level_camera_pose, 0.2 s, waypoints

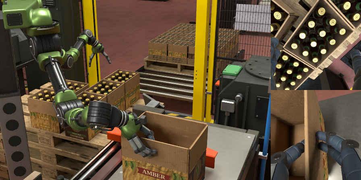R 41 686 1110, 63 77 -15, -44 19 -88, 6, tips 0 -14 145, 12 8 146, -12 10 146. L -285 868 2628, 5 100 8, 99 -6 14, 126, tips 0 75 145, 12 -74 147, -12 -74 147. Camera 1862, -1 38 92, 100 2 0
R510671527563577485456519412006t500500500i500500500m500500500 L429717907505600508599494514126t500500500i500500500m500500500

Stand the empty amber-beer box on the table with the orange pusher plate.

R510669528563576485456519412023t500487500i500517500m500514500
